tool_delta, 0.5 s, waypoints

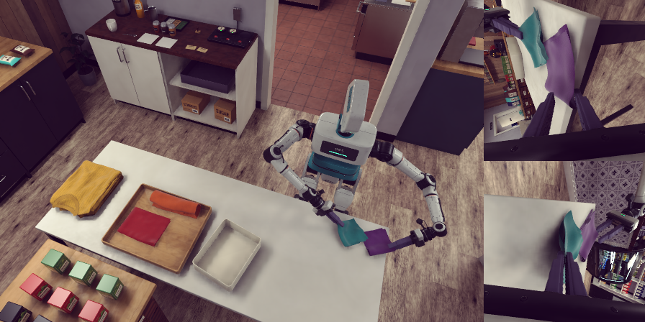R 549 1681 927, 72 55 -43, 47 -84 -28, 5. L 801 1701 797, -87 47 -16, 46 88 8, 40. Base. Camera 1721, 0 77 64, 100 1 0

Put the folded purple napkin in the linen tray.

R500500500500500500502 L508497491500501500492 B500500500
